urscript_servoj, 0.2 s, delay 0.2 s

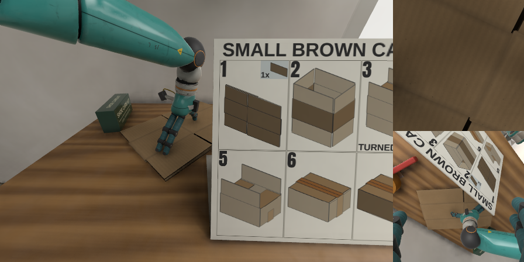R joints 116 73 -74 109 114 -90 -68, 421 -171 372, 15 12 -98, -66 75 -1, 126, tips 0 -75 146, 12 74 147, -12 74 147. L joints 89 12 -85 42 -98 77 22, 575 27 7, 8 15 -99, 89 -47 0, 126, tips 0 102 125, 12 -103 129, -12 -101 129. Torso joints 479. Base. Head -3 32. Camera 197 -5 255, 85 -4 -53, -5 -100 0
servoj([2.0202, 1.2827, -1.2846, 1.8970, 1.9915, -1.5710, -1.1910]) # right
rq_move(0) # right
set_thumb([0.000, -0.075, 0.146]) # right
set_index([0.012, 0.074, 0.147]) # right
set_middle([-0.012, 0.074, 0.147]) # right
servoj([1.5535, 0.2156, -1.4917, 0.7389, -1.7170, 1.3495, 0.3911]) # left
rq_move(0) # left
set_thumb([0.000, 0.102, 0.125]) # left
set_index([0.012, -0.103, 0.129]) # left
set_middle([-0.012, -0.101, 0.129]) # left
set_torso([0.479])
set_base([0.000, 0.000, 0.0000])
set_head([-0.0519, 0.5577])

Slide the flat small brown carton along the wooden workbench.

servoj([2.0223, 1.2817, -1.2842, 1.8960, 1.9915, -1.5721, -1.1902]) # right
servoj([1.5407, 0.2707, -1.4988, 0.8280, -1.7257, 1.3560, 0.5065]) # left
set_thumb([0.000, 0.100, 0.127]) # left
set_index([0.012, -0.103, 0.128]) # left
set_middle([-0.012, -0.105, 0.127]) # left
set_base([0.000, 0.000, 0.0002])
